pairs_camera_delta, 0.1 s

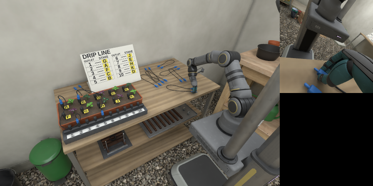R 417 -13 1133, 18 79 59, -19 61 -77, 8, tips 13 27 104, 17 48 105, 3 48 105. Base. Camera 1544, 0 -78 -63

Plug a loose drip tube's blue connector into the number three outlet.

position x=+0 y=+0 z=+0 grip=-8 thumb thumb_x=+2 thumb_y=+16 thumb_z=-5 index index_x=+0 index_y=-11 index_z=-4 middle middle_x=+0 middle_y=-5 middle_z=-2
